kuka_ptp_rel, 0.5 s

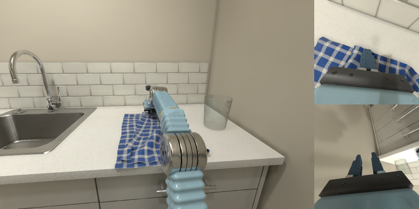R joints -37 10 35 83 -23 69 16, 306 139 990, 37 53 -76, -82 58 0, 30. L joints 68 4 -29 58 -2 47 -172, 4 854 932, -15 76 -63, 98 19 0, 0. Torso joints 254. Camera -21 94 1204, 9 95 -29, 100 -9 0

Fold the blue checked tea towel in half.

R: PTP_REL {A1 0.11, A2 -0.15, A3 -0.01, A4 0.12, A5 0.14, A6 -0.07, A7 -0.10}
L: PTP_REL {A1 -3.56, A2 -0.28, A3 0.06, A4 -2.25, A5 -8.82, A6 2.79, A7 9.55}
L: GRIP(31.0)
